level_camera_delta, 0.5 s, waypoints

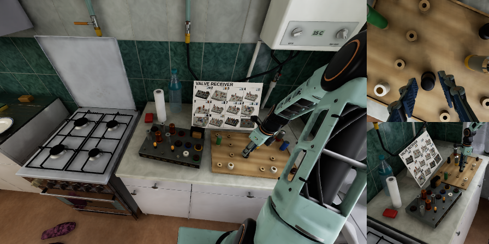R 341 642 455, -8 99 12, 84 1 54, 43. Base. Camera 713, 0 69 72, 100 0 0

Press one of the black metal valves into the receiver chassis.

R500503500500500500460 B500500500
